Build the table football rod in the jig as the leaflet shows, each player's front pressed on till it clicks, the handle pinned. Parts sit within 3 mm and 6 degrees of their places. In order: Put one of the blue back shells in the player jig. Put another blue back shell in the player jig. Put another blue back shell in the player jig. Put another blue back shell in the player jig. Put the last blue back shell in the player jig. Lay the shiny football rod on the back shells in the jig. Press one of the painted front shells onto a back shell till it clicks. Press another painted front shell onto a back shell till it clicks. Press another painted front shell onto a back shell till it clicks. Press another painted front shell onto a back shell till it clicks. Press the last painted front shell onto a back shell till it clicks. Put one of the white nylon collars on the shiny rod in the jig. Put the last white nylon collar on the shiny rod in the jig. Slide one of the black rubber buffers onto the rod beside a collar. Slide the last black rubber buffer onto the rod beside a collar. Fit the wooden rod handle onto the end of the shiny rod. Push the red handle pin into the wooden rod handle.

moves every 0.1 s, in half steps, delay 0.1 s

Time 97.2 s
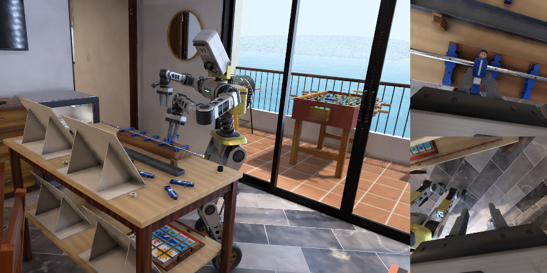C516 R435604787500600500422500563046e468564849 L460624665481596477423500564027e505578614

L462520532
L462520530
L473520520
L487520509
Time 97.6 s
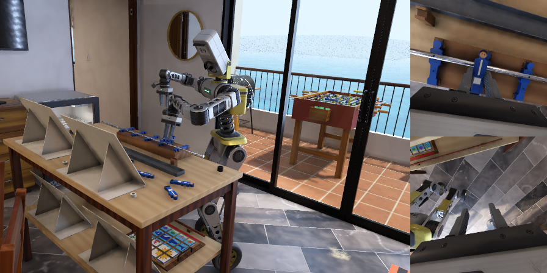C516 R435604787500600500422500563046e468564849 L452628671481596477423500563027e497581621

L496520504
L498518500
hold
hold
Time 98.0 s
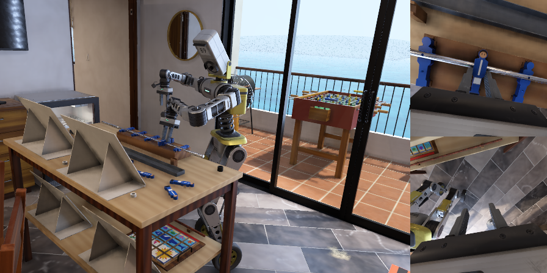C516 R435604787500600500422500563046e468564849 L452631672481595477423500563027e496582621

hold
L500500500
L500494500
L500492500
hold
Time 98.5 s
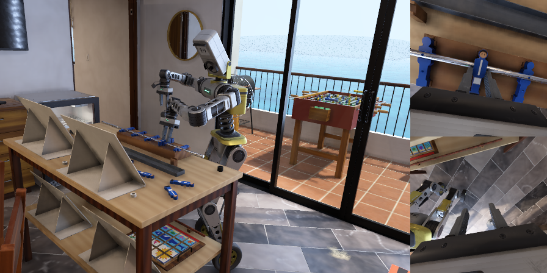C516 R435604787500600500422500563046e468564849 L452631672482596477423500563027e496582621

hold
hold
L500500500
L500504500500500500519
L500504500
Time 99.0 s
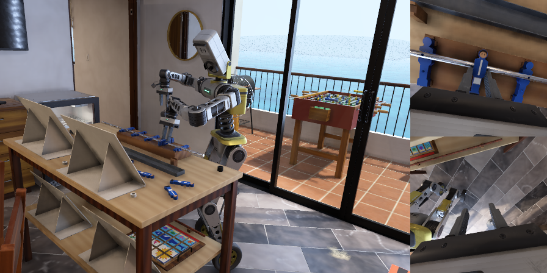C516 R435604787500600500422500563046e468564849 L452630672481596477423500564027e496582621

L500502500
hold
L500498500
L500482500
L500464500e494476498
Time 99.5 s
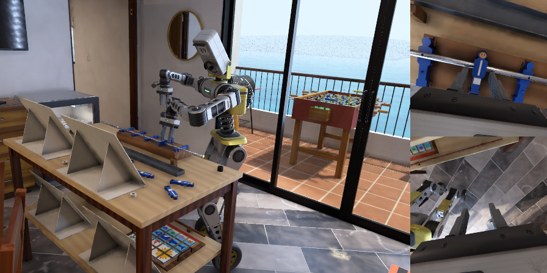C516 R435604787500600500422500563046e468564849 L451631672482596477423500564046e496582621

L500460500e492462498
L500466500e492456498
L500480500
hold
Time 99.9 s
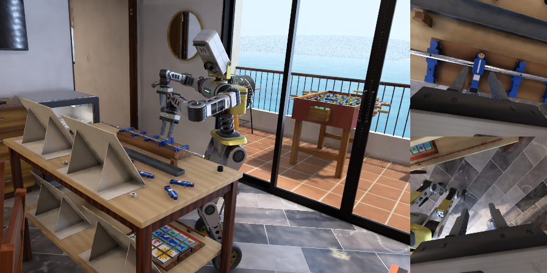C516 R435604787500600500422500563046e468565849 L451623672481596477423500564046e495574621

hold
hold
L507502476504486502506
L515506449508472504500
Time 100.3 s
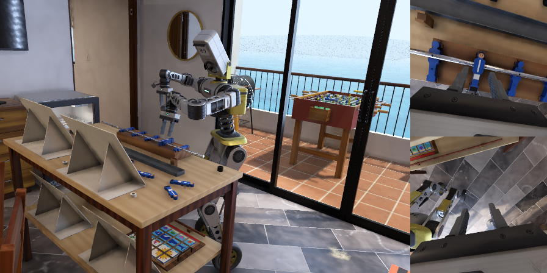C516 R435604787500600500422500563046e468565849 L452622670482596477420499560052e497574619

L524508423512458505500
L529510406514448505500
L532510396516444507500
L534510392516442505500
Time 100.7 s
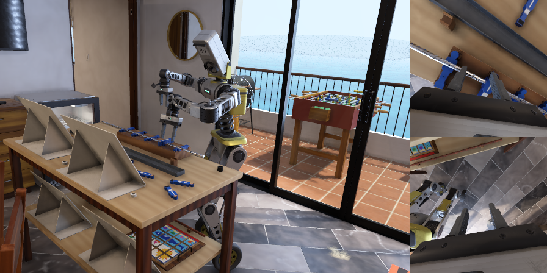C516 R435604787500600500422500563046e468565849 L457624654485597481406492533052e510575612

L534510392516440505500
L532510392514440505500
L534510392514440503500
L534510392514440501500
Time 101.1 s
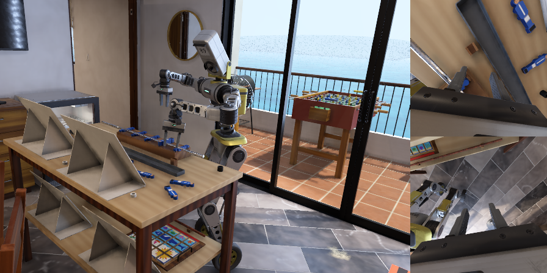C516 R435604787500600500422500563046e468565849 L465627628489599487402487483052e536573605

L532510392512440501500
L532510394510440501500
L532510394510440501500
L534510392510440499500
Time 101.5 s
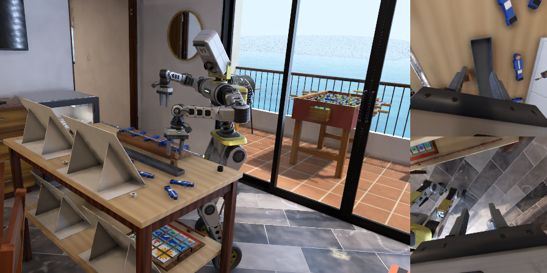C516 R435604787500600500422500563046e468565849 L471629607493599491417489445052e546571605

L534510392510440499500
L532510394510440497500e506494500
L532508398508442496500e494498500
L529508406506446496500e484498497
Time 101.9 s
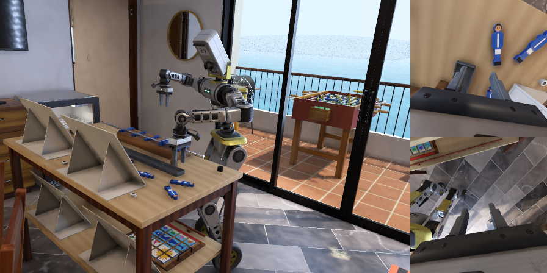C516 R435604787500600500422500563046e468564849 L479631581498600498454497411052e549570605

L522508429504458496500e484502499
L513504453502474498500
L507502476500488498500
hold
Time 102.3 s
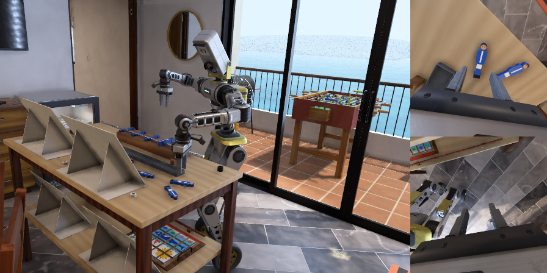C516 R435604787500600500422500563046e468565849 L483632570500600501475501403052e546570604

hold
hold
hold
L500518500
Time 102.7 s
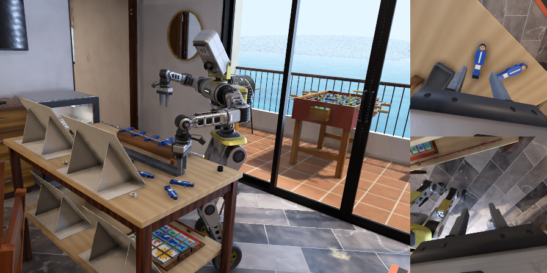C516 R435604787500600500422500563046e468565849 L483632570500600500475500403052e546570604

L500538500
L500554500
L500558500498498500500
L500552502
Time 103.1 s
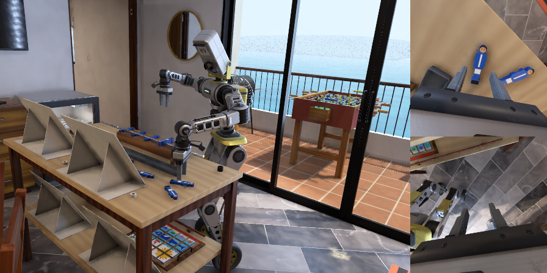C516 R435604787500600500422500563046e468565849 L483641570500600500475500403052e545572605

L500538502
L500520500
hold
hold
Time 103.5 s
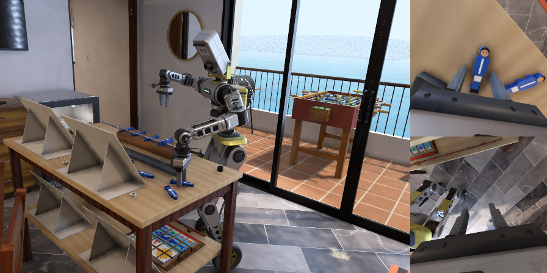C516 R435604787500600500422500563046e468565849 L483647570500600500475500403052e544574605

L500500500500500500460
L502500500500500500460
L502500500500500500460
L500500500
hold
L500500500500500500460
L500500500500500500473
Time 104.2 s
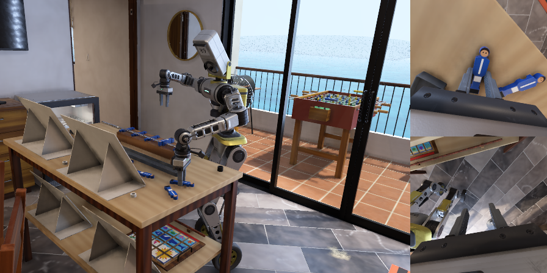C516 R435604787500600500422500563046e468565849 L483647570500600499475500403027e544575605

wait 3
L500474504500504500500
L499444510500514500500
L501422526500536500500
L501418546500556500500
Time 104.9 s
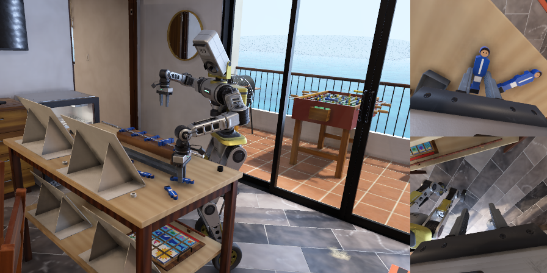C516 R435604787500600500422500563046e468565849 L483640572500600499468499405027e547572605

L502430564500568500500
L502448578502572500500
L501468590502572498500
L500482596502572498500
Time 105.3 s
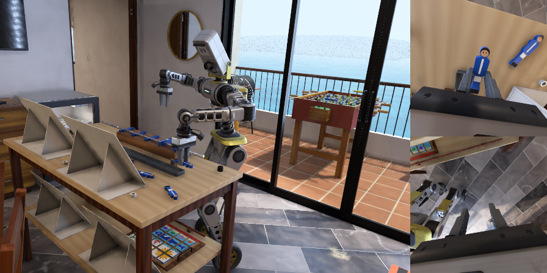C516 R435604787500600500422500563046e468565849 L483626586499600499426499433027e554568605

L500494602502572500500
L502498606502572500500
L502500608500572500500
L500502608500572500500
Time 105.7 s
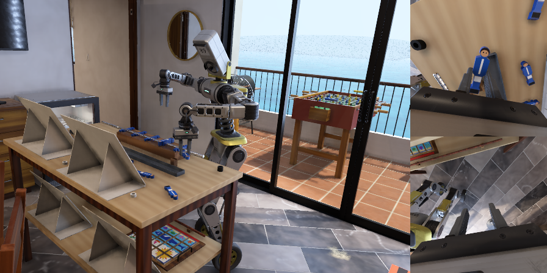C516 R435604787500600500422500563046e468565849 L484625606500600499404499474027e556568606

L500502608502572500500
L502500606502570498500
L502500604502570498500e460506494
L500500600502566500500
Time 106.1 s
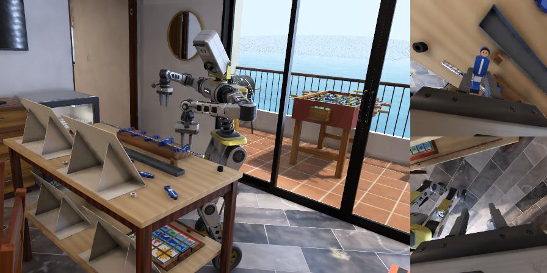C516 R435604787500600500422500563046e468565849 L484625632500600499406500533027e550569605

L500500578500552500500
L501502552500536500500
L501500526502518500500
hold
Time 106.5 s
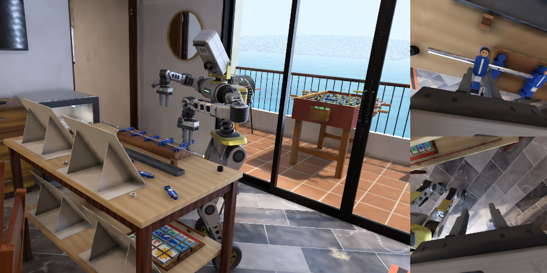C516 R435604787500600500422500563046e468565849 L484625646500600499422500562027e543571604

hold
L500500500
hold
hold
L485508511
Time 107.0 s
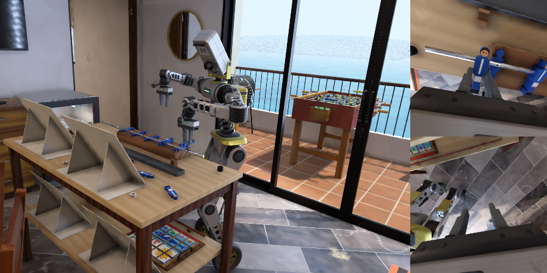C516 R435604787500600500422500563046e468565849 L484625647499600500423499564027e543571604

L471516524
L464520532498500498500
L466520532
L477520523
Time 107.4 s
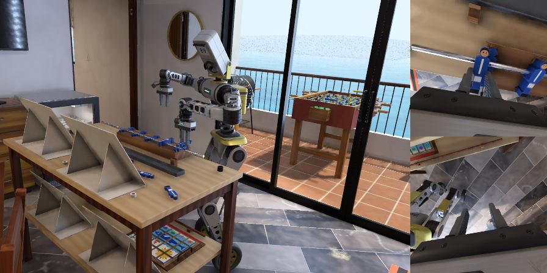C516 R435604787500600500422500563046e468565849 L478628652501600500423501564027e531575605

L487520509
L496520502
L500516500
L500512500
